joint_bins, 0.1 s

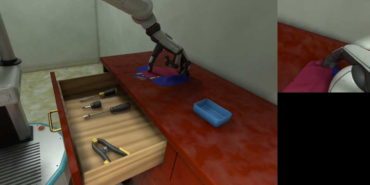R joints -78 51 62 -35 40 30, 258 806 779, 0 1 -100, 57 82 1, 131, tips 23 -14 174, 34 135 178, 9 142 176, -14 57 94, -30 56 85. Torso joints 380. Camera 851 318 1111, -74 42 -52, 47 88 5

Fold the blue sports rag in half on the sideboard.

128 128 128 128 128 128 239 128 127 128 128 132 128 128 133 128 128 128 128 128 128 128 128
